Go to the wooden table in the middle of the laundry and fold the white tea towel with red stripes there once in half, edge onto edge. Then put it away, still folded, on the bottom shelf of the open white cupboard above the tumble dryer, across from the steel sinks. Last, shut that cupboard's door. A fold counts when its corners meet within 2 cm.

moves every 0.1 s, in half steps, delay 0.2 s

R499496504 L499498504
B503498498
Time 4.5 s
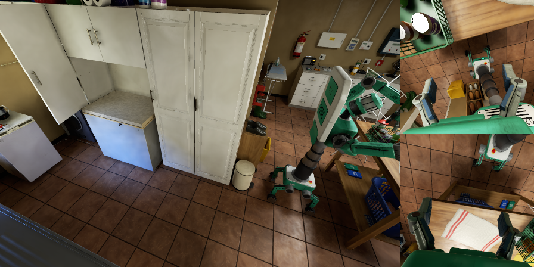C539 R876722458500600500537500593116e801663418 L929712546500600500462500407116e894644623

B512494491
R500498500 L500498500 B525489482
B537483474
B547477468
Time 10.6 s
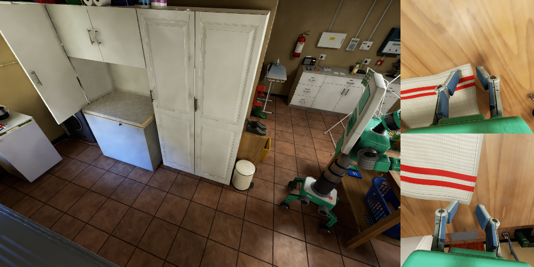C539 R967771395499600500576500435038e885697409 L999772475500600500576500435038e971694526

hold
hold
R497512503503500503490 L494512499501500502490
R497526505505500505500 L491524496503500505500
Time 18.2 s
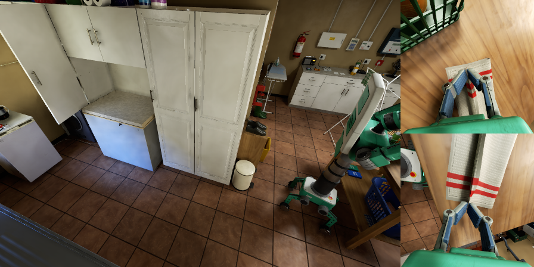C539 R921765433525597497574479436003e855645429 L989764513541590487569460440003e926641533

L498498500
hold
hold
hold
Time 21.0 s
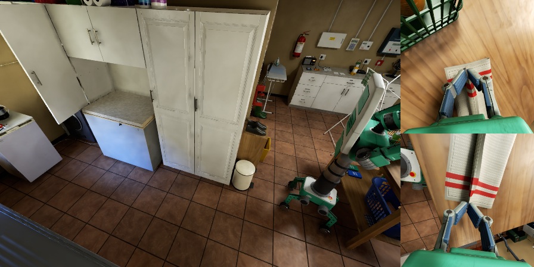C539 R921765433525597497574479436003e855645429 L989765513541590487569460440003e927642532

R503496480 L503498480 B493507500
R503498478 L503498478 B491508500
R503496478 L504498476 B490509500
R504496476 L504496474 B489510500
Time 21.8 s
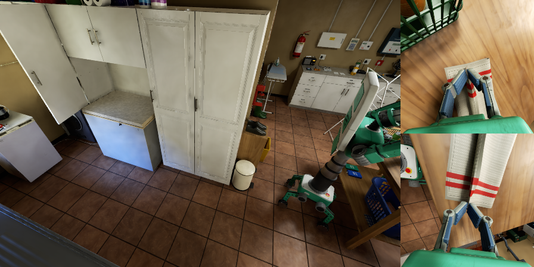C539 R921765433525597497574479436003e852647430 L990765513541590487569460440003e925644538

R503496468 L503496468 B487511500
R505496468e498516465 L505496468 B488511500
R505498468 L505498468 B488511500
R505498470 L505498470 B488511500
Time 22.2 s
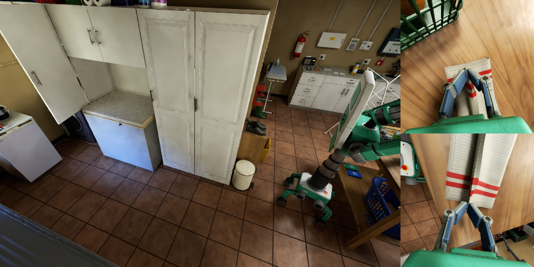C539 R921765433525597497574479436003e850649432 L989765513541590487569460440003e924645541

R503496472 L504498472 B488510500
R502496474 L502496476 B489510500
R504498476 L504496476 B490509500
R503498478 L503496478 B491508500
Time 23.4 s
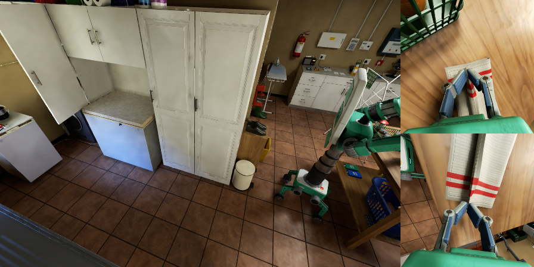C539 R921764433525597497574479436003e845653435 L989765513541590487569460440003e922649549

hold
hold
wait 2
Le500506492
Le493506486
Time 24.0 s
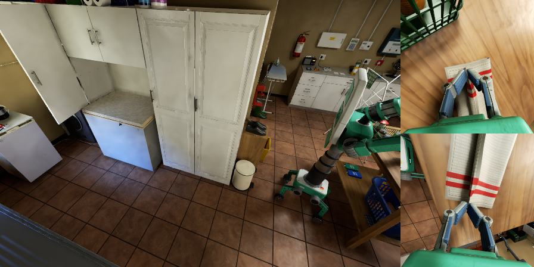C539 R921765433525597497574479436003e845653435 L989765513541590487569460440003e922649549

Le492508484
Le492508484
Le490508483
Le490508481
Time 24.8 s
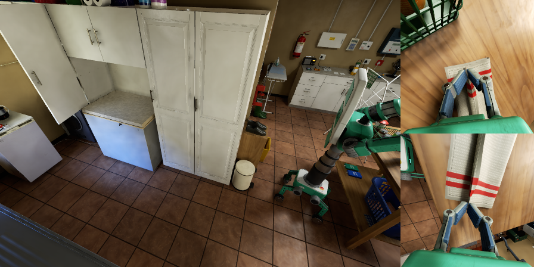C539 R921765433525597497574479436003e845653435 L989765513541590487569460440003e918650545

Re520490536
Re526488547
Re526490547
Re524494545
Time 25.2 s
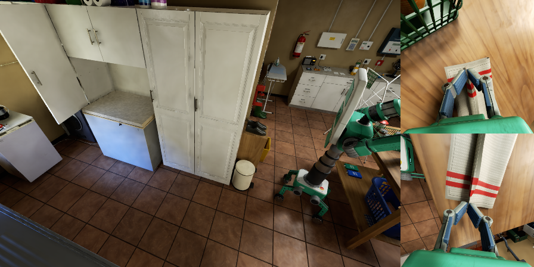C539 R921765433525597497574479436003e847652439 L989765512541590487569460440003e916651542

Re525496543
Re523498542
Re523500542
Re523502542
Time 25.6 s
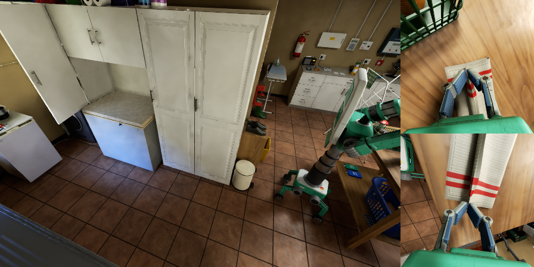C539 R921765433525597497574479436003e851650449 L989765513541590487569460440003e916651542

Re525502543
Re527504543
Re526508545
Re528510548
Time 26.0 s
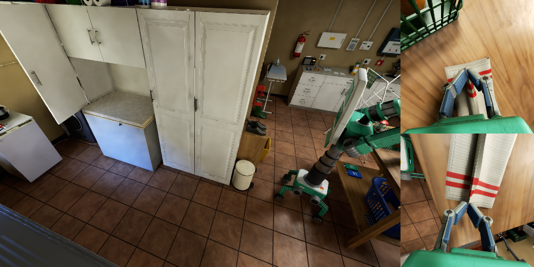C539 R921765433525597497574479436003e855649458 L989765513541590487569460440003e916651542

R498498501498500500500e523510542
R497500503491502494500e509502523 L497500503495500495500
R494504507484502488500 L495504503492500492500
R494504509479504485500 L493504504489500487500
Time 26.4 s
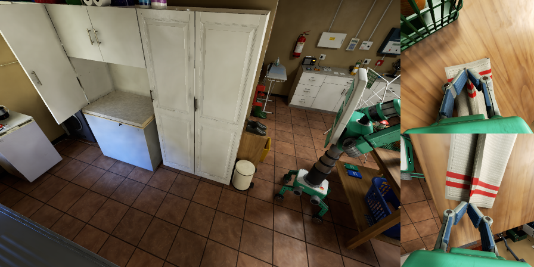C539 R921765433525597496574478436003e859650468 L989765513542590487569459440003e916651542

R493506511476504482500 L493504504487500485500
R493508513474504481500 L492506506485500484500
R493508511472504479500 L492508506485500484500
R493508511472504481500 L492508506487500485500
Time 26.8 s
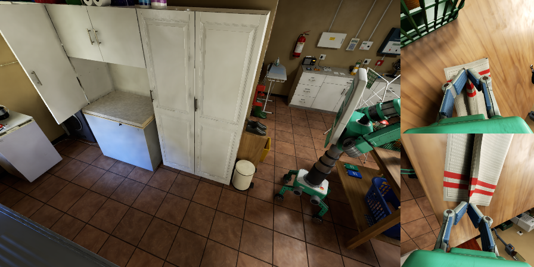C539 R920767434536591481569460439003e858648471 L988766513550584480565448444003e918650545

R491508510472504481500 L493508504487500485500
R491508510474504481500e515516489 L493508504485500484500
R491510512476504482500e517520471 L490510506487500487500
R489520512485502486500e520524459 L488520507492500492500e538520505
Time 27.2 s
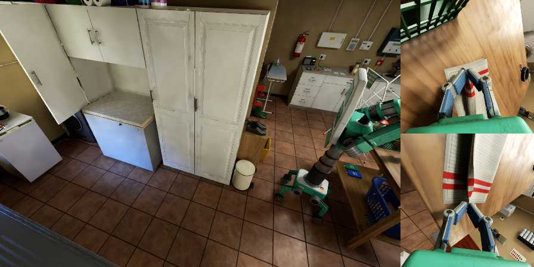C539 R919769437547580463560440447003e858649472 L987769514559576472558436449003e923650548

R485528513492500492500e521528454 L485528511497500495500
R487528511e516526457 L487528511499500498500
R490520508500500500513e512520468 L488520507498500500513
Re506510483 L493508504500500500500
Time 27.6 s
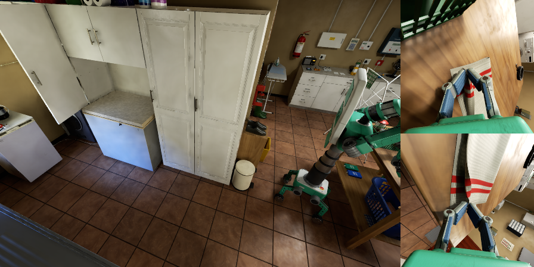C539 R917774439553572455554430453003e862653465 L985774516563571469555431453003e929653549

R496500501500500500500
hold
hold
hold
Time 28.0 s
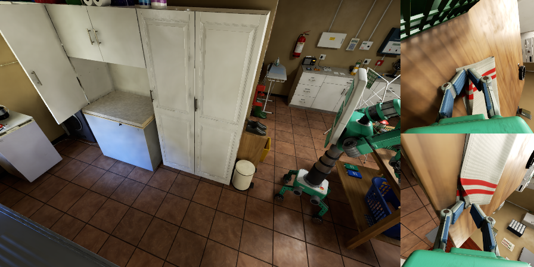C539 R916776440553572455554430453016e863655461 L984776517563571468555431453013e932655548

R496496501 L498494501
R489490502e492496490 L492488506
R483482504e484490480 L487482511
R478474505e475484476 L482474514
R481468504503500503507e469476493 L487466511503500503507
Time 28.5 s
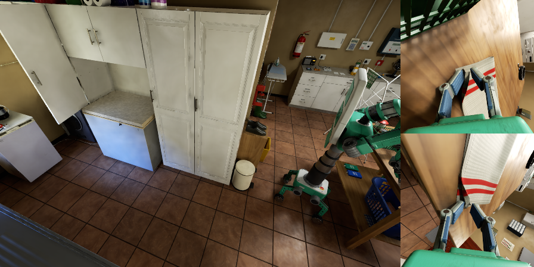C539 R915775440553572455555431453016e862655461 L984775517563571469555431453017e931655548

R494464492511502515500e463464526 L500460500513500513500
R507460487517498525509e468460558 L511460490519500523508
R514466493514486526500e481472563 L511472490517502525500
R510478500509478521500e495486548 L507486496511502521500
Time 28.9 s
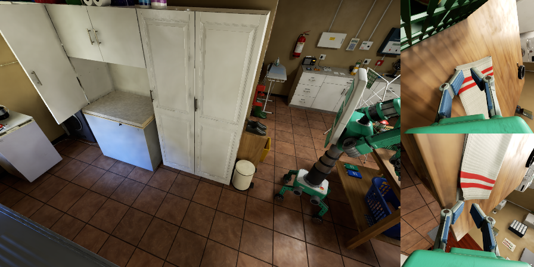C539 R912770440549575457557434451019e856649460 L982769519560574471557435450017e925649551

R505490503504484511500e498496508 L504496499
Re493500468
Re489504442
Re486508431
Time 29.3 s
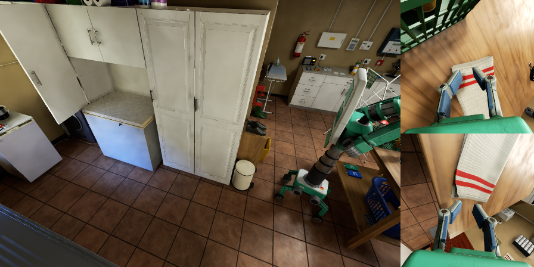C539 R915765439542585467571447453025e852645469 L984766518549584477565448445025e920647551

Re482512422
Re481520415
R498496500500500500503e479524415 L498496500500500500503
R500494500502490509503e485514451 L500496500503502507500
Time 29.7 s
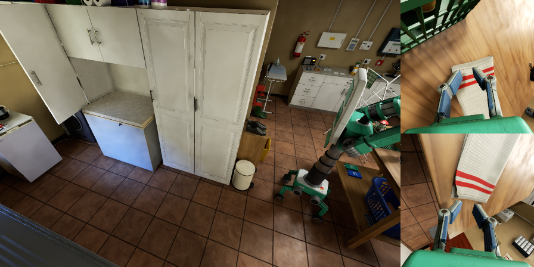C539 R915765439542585467571447454025e849646455 L984766518549584477565448445025e920647551

R501488502502480517504 L504496499507502516504
R507482504503472521500 L506496499509502521500
R509482506503470523503 L506498499509504523500
R509484504505470524500 L509498498509504523500
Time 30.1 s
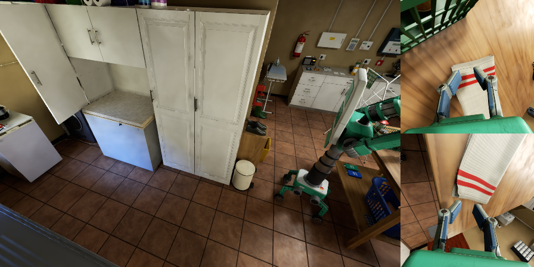C539 R915764439539587471577452458028e845648446 L985766517544587479567452443029e921647552

R508486502505470524500 L509498498509504521504
R506484501505470524500 L507496497509502521500
R505484503503468523504 L505496497509502521500
R505484505503468521500 L506496499509502521500
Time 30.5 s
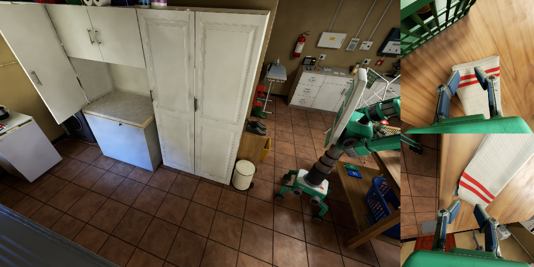C539 R917761440529594480591467475031e842651436 L987766517529594484572468439033e923649551

R507488504503468521500 L506496501508502520500
R508494502504468517500 L504492501507502516500
R507502504503466513503 L502488500505502512503
R505508503502464511500 L500486502504500507503
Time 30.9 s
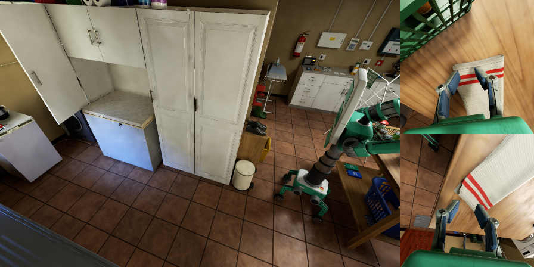C539 R919759440517598487598483496035e842658426 L988766516514598490575483436033e927651550

R505512503502462509500 L498484501505500505503
R507514504503462507500e518530484 L498484501503500503503
R508514502503464507504 L498484500503500503500
R507512504501464506500 L498484501503500505500
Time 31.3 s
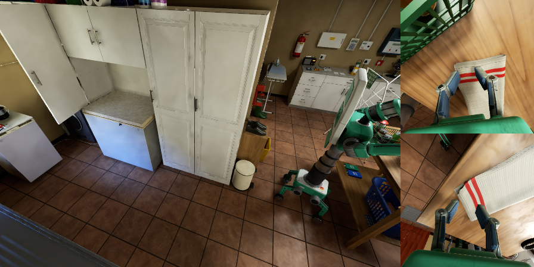C539 R920761441511599493597491521038e844665421 L988764516508599493575490435035e928652549

R507514504501464506500 L497486503505500505500
R507514504503462507500 L500484502503500505500
R508514502503462507504 L498484501503500505500
R506514501503464507500 L498484501503500505500
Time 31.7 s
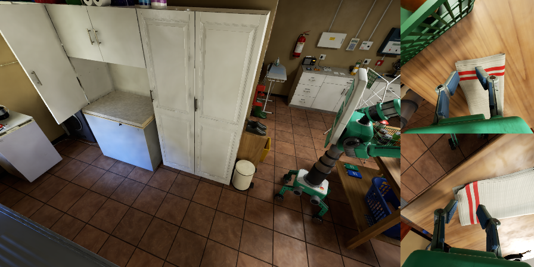C539 R922764441507600496589495545042e847670419 L988761516505600496576494435036e927652549

R507512504501464506500 L498484501505500503500
R505510503501468506500 L500486502503500503500
R503508503501476504500 L499490504503500503500
R501504502501486502500 L499492504
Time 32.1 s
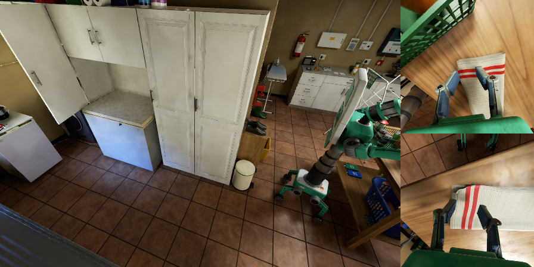C539 R924767441502600499574499567046e850676416 L988758516501600499576498435036e927652548

hold
hold
hold
hold
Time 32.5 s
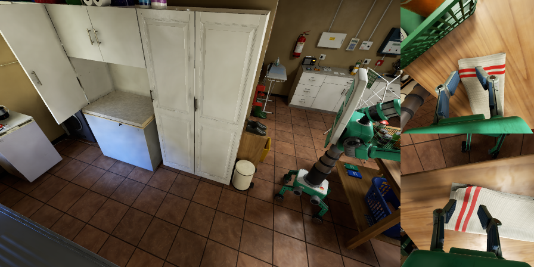C539 R925769441500600500565500576046e852679416 L988757516500600500576500435036e926652548

hold
hold
R499496504 L499498504
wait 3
R499510498503500497496
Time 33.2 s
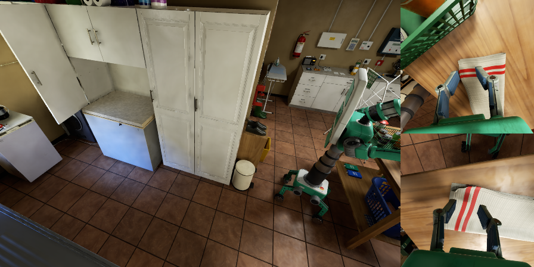C539 R925769442500600500565500576046e852679416 L988757517500600500576500435036e927652548

R499524496505500495489
R496536493508500492500
R493538496508500492500
R483526504506500493500e491512488
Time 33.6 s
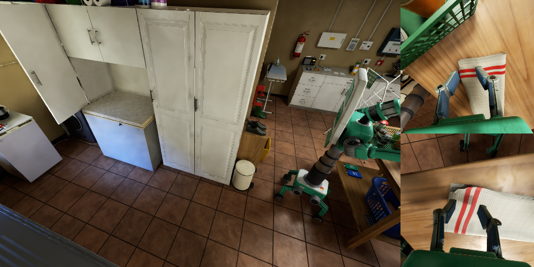C539 R925772441502600503565496576042e851681415 L988757517500600500576500435036e927652548

R472510514
R467498517
R467494517
R474486512
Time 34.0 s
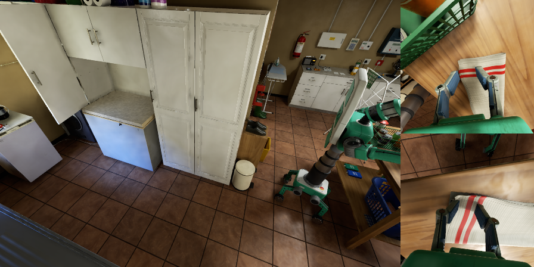C539 R921777442506600506565491575035e849682412 L988757517500600500576500435036e927652548

R486474509500500502507
R510470500497500505500
R530472495492500508512
R534480494492500508500
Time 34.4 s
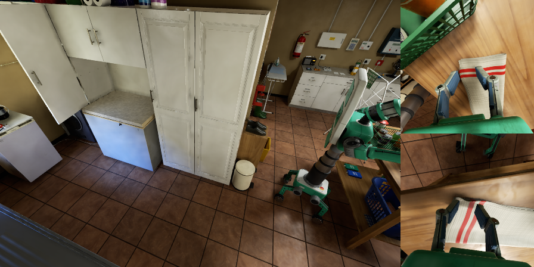C539 R917774444506600506565492575036e845679411 L988757517500600500576500435036e927652548

R528486494492500506500
R515492497
R504494499498500501500
hold
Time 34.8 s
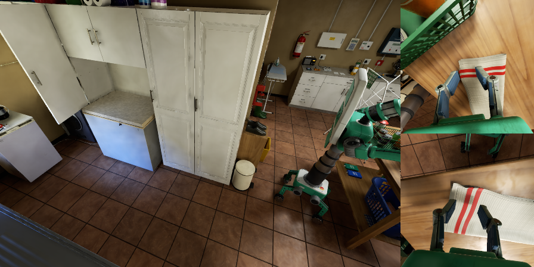C539 R924771442500600501565499576047e851679415 L989757517500600500576500435036e927652548

hold
R507508497
R514518493
R512526493
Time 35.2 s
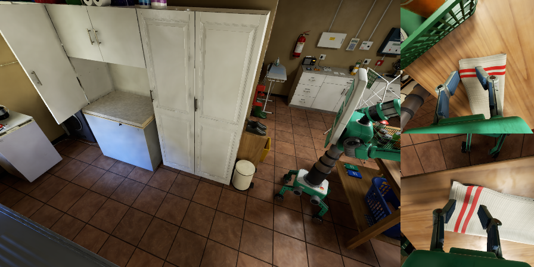C539 R924771442500600500565500576047e852679416 L988757517500600500576500435036e927652548

R505528495
R500516500499500498500
R498504501
hold
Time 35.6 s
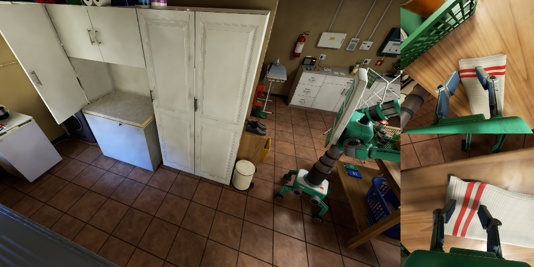C539 R927777440500600500566500575047e854683416 L989757517500600500576500435036e927652548

hold
R500498502
R500504502
R498510501
R498512501
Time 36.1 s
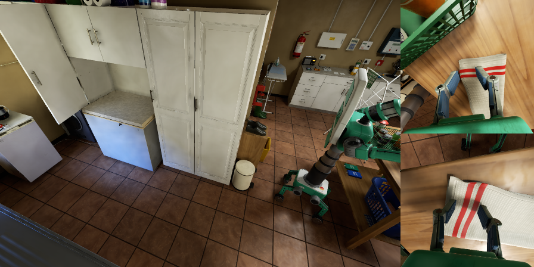C539 R927777440501600500566500575047e855683416 L988757517500600500576500435036e927652548

R498510501
R498512501
R498510501500500500490
R498508501500500500490
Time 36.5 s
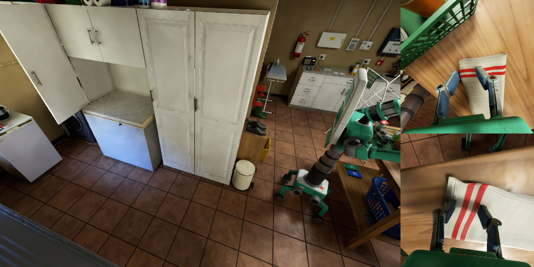C539 R927778440501600499566500575047e855684416 L988757517500600500576500435036e927652548

R498506501502500500490
R498506501502500500490
R498506501500500500490 L498498500
R498506501500498500490
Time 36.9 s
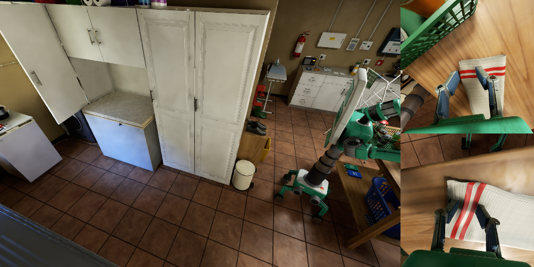C539 R927778440501600499566500575038e855684416 L988757517500600500576500435036e927652548

R498506501500498500490
hold
R498506501500500500490
hold
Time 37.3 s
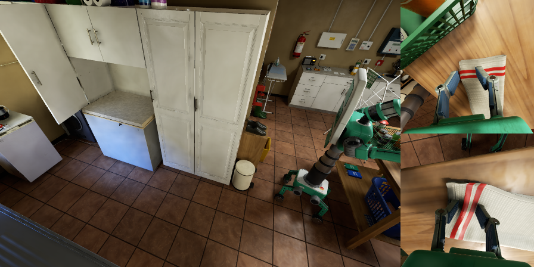C539 R927778440501600499565500576032e855684416 L988757517500600500576500435036e927652548

R498506501502500500490
R496506501502500500490
R496504499500500500493
R498504501500500500493
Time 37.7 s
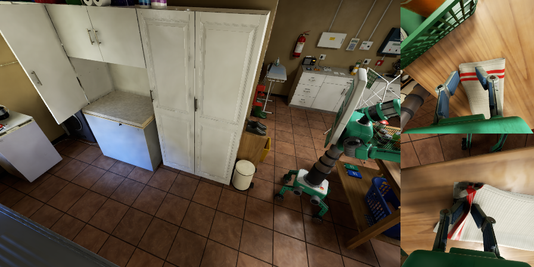C539 R927778441500600500565500576014e855684416 L988757517500600500576500435036e927652548

R498504501
R498506501
hold
R498506501500500500490
hold
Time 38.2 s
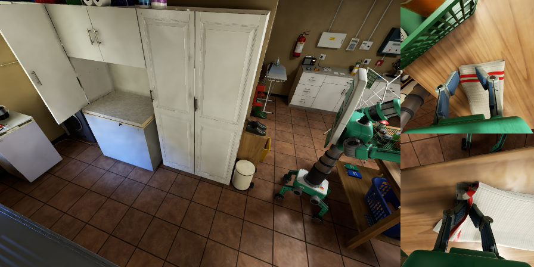C539 R927778440500600500565500576006e855684416 L988757517500600500576500435036e927652548

hold
R498504501
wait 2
R501486504 L500476502500508500500
R503466507 L500454502500518500500
R507442512 L498430501500528500500
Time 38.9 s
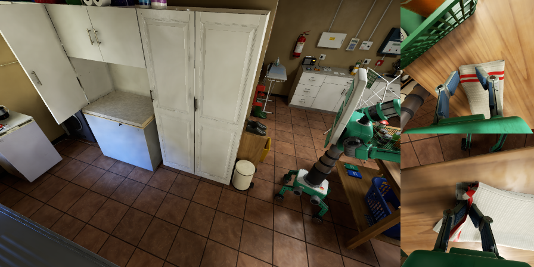C539 R927778440500600500565500576005e855684416 L988757517500600500576500435036e927652548

R507426516 L495418503500534500500
R508416518 L497412503500536500500
R508414518 L495416505500536500500
R506414520 L492428506500538502500
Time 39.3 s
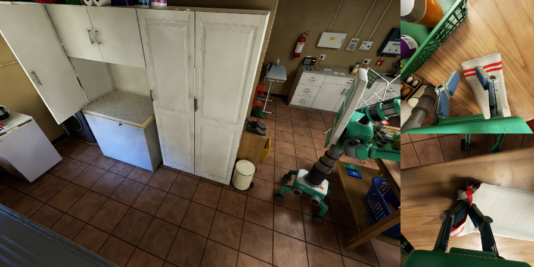C539 R928769442501600500565500576005e854680417 L988745517500600500563500422036e924647553

R499414522e493464521 L488442509500536502500
R493408529500498500500 L480462514500536500500
R488406534 L473478518500536500500
R485406538500498500500 L468492521500536500500
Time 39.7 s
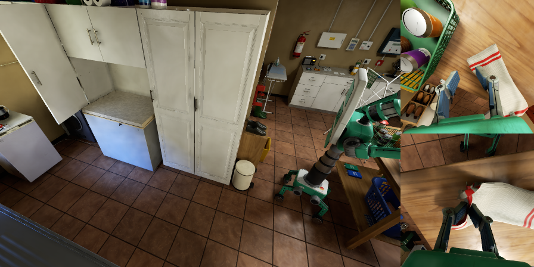C539 R929751446501600500565500576005e851672420 L987730518500600500540500408036e921642561

R483406537 L468498521500534500500
R483406537500498502500 L468502523500532500500
R481406539e487464528 L466504523500532500500
R480408541500498500500e487464530 L466506523500532500500
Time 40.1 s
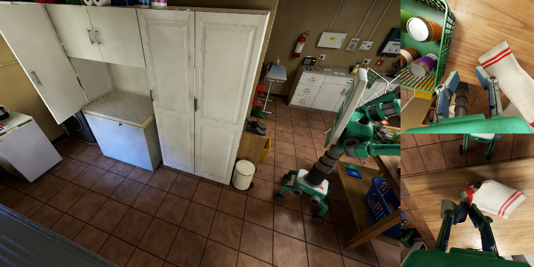C539 R927732453501600500564500577005e847664425 L981728521500600500516500401036e918638567

R480408541500498500500e487466528 L466506523500534500500
R481408539502498500500e491470529 L466506523500532500500
R481406537502498500500 L468504523502532500500
R479408538500498500500 L466506523502532500500
